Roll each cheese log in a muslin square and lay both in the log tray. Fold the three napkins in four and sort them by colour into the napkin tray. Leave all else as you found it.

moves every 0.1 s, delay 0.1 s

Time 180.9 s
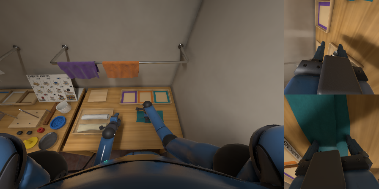C553 R509726347500600500500500400091e539650274 L446691333499564577502577436043e440648209

R501502502
hold
hold
hold
R500499500
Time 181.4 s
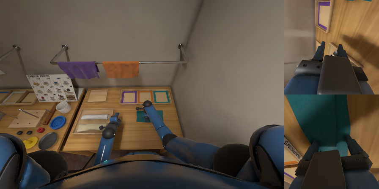C553 R509726347500600500500500400091e539649275 L446691333499564577502577436043e440648209

R500496500501500500494
R502491500
R505488499500500500483
R511491499
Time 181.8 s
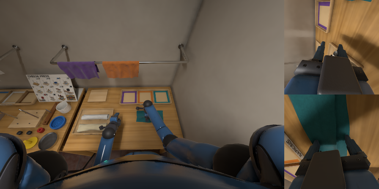C553 R510723347500600501500501400074e540650273 L446691333499564577502577436043e440648208

R516496499500500500492
R518499499
R518500499499500500491
R517501499
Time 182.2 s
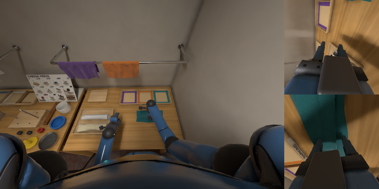C553 R517722346499600500500500400057e542651271 L446691333499564577502577436043e440648208

R515503498500500499500
R510504497
R505505498
R502506500
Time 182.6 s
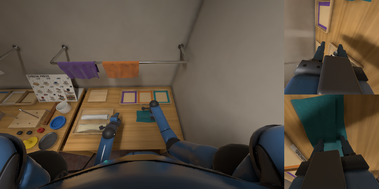C553 R522723345500600500500500400057e544652269 L446691333499564577502577436043e440648208

R501506500500500500503
R500506500
R500506500
hold
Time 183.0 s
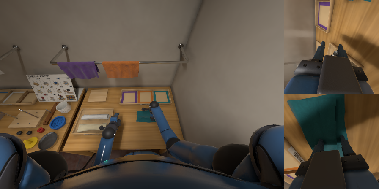C553 R522726345500600500500500400060e544651270 L446691333499564577502577436043e440648208

R500502499500500500496
hold
hold
hold
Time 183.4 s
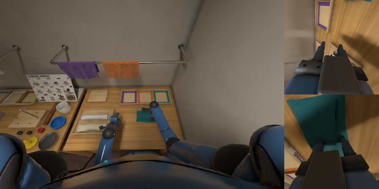C553 R522726346500600500500500400056e544651270 L446691333499564577502577436043e440648209

hold
hold
R500502500500500500507
hold
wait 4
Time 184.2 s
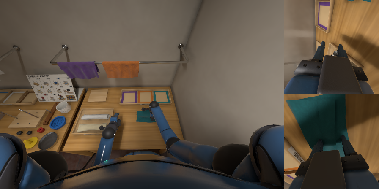C553 R522726346500600500500500400063e544651270 L446691333499564577502577436043e440648208

R501502500500500500508
R501502502
R500502503500500500507
R500502504
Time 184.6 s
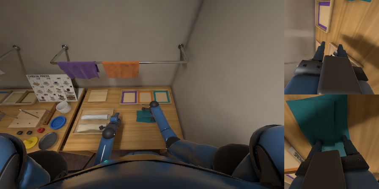C553 R522726347500600500500500400078e543651271 L446691333499564577502577436043e440648209

R500502504500500500507
R500502504
R500502504
R500502504
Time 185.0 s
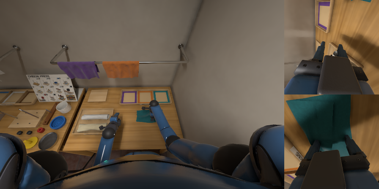C553 R522726348500600500500500400084e543651273 L446691333499564577502577436043e440648209

R500502503
hold
hold
hold
R500501500 L502501502498500500500
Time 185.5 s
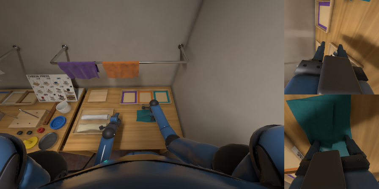C553 R522726349500600500500500400084e543650274 L446691333499564577502577436043e440648209

R500499500500500500497 L505503504496500500497
R501496500 L510505508494500500507
R501492500500500500494 L514508510491500500490
R501489500500500500504 L519511513488500500496
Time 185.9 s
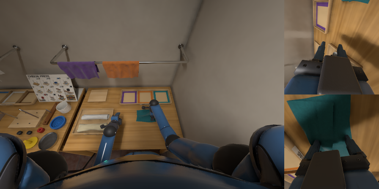C553 R522725349500600500500500400083e543650273 L449693335498569572502572431040e439651215

R503488500500500500484 L523512515486500500492
R508491502 L525513515485501500500
R512495503499500500488 L526514514484501499494
R513497504 L526514514484500499500
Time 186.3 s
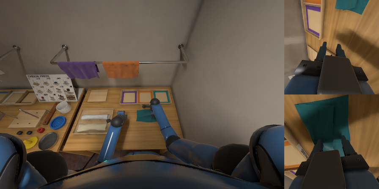C553 R525721349500600500500500400056e544651272 L459698342499583556501556417034e441655234

R513497505499500500491 L527514514484501500497
R514498505 L527513513484501500500
R514499504500500500490 L526512512485500499496
R514499503 L527512511486500499500
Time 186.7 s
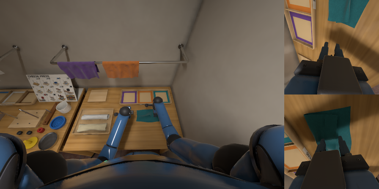C553 R531720351500600499500499400037e546650274 L471705348499594535501535406020e447654254

R514499504500500500490 L528512510486501500495
R514499504 L528512510485501500500
R513499504500500500489 L526514510485500499497
R512501504 L524517509486500499500
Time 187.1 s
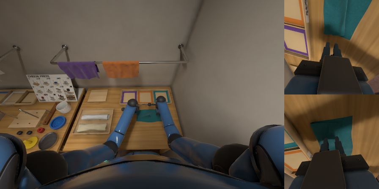C553 R536719353499600499500499400023e547650275 L482710352499599516500516401015e453651268

R511503504499500499500 L520519507488501500500
R508505502 L513519505493500500500
R504507501500500500500 L507518504
R502506499 L504513502500500499500
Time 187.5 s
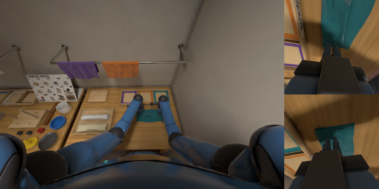C553 R541721354500600498500498400012e548649276 L490719355499600498500498400012e461643284

R501504499500500500503 L502508500
R500505499 L501508500
R500508500 L500509500
R500509501 L500509500
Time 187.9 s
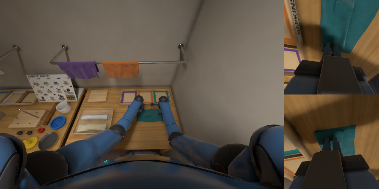C553 R541724354500600498500498400015e548649277 L491724356500600498500498400012e462642286

R500507501501500500496 L500507500
R500504500 L500504500
R500502499500500500500 L500501500500500500497
L500501500
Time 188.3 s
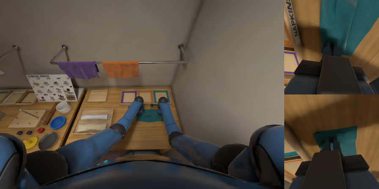C553 R541726355500600499500499400011e548649278 L491726356500600499500499400012e462641287

hold
L500501500500500500509
hold
hold
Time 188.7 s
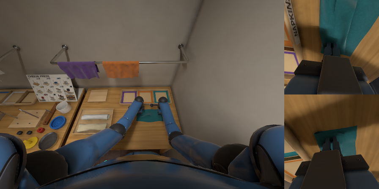C553 R541726355500600499500499400011e548649278 L491726356500600499500499400009e462641287

hold
hold
R500502499500500500509 L500501500500500500510
R500502498500500500518 L500501499500500500520
R500502497 L500501497
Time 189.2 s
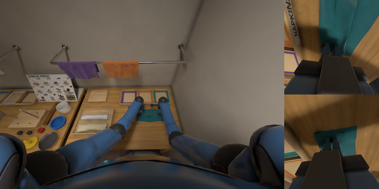C553 R541726355500600499500499400011e548649278 L492726356500600499500499400027e462641287

R500502495500500500528 L499501495500500500510
R500502493 L499501494
R500502493500500500515 L500501494500500500510
R500502493 L500501493
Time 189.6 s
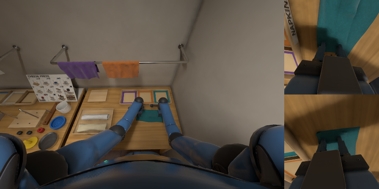C553 R541726353500600499500499400045e548650275 L491726354500600499500499400047e461643284

R500502494500500500510 L500501494500500500510
R500502494 L500501494
R500502494500500500509 L500501495500500500511
R500502493 L500501494
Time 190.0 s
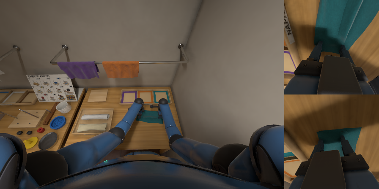C553 R541726351500600499500499400064e548651273 L491726351500600499500499400066e460644281

R500502493500500500510 L500501494501500500510
R500502493 L500501494
R500502493500500500509 L500501495500500500510
R500502493 L500501494
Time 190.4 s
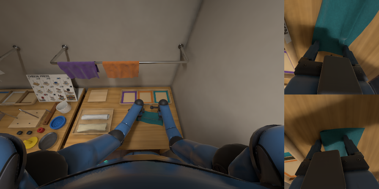C553 R541726349500600499500499400083e548652270 L492726349500600499500499400086e460646279

R501502493 L499501494
R501502493 L499501494
R501502494 L500501495
L500501496
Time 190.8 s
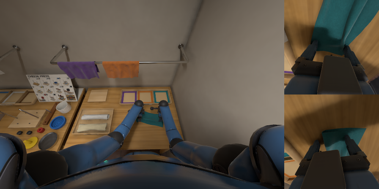C553 R541726346500600499500499400085e549652268 L491726347500600499500499400090e459647276

R500502497
hold
hold
R501499498501500500503 L500497499500500500497
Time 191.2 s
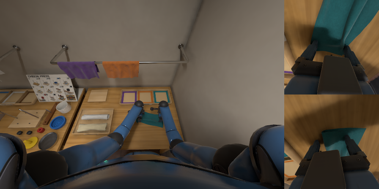C553 R541726346500600499500499400085e549652268 L491726346500600499500499400090e459647276

R501495498501500500494 L500493498500500500493
R501487498 L500487498
R501481497500500500488 L500481497500500500493
R501480496 L496479495
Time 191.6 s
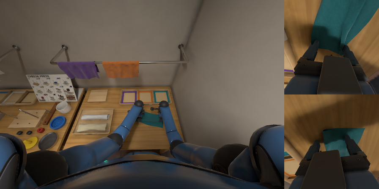C553 R541722345500600500500500400083e549653265 L491722345500600499500499400076e458648274

R501482496500500500492 L491480494500500500494
R502485497 L486483494
R503488498500500500496 L483486494500500500496
R504491499 L480489494
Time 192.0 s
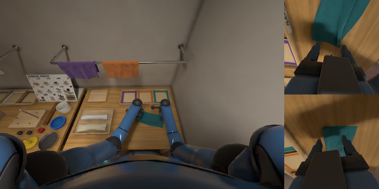C553 R542715343500600500500500400064e549653263 L487713343500600500500500400065e454650269

R504493499500500500497 L479490494500500500496
R503495499 L479492495
R503496499 L481494495
L485496497
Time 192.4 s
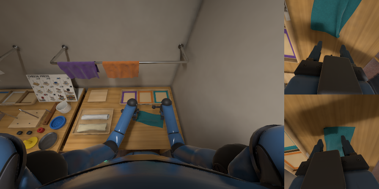C553 R544712343500600500500500400061e550653263 L478709340501600500500500400061e451652264

R501499500 L490498498
hold
R501500500500500500503 L499500500500500501503
hold
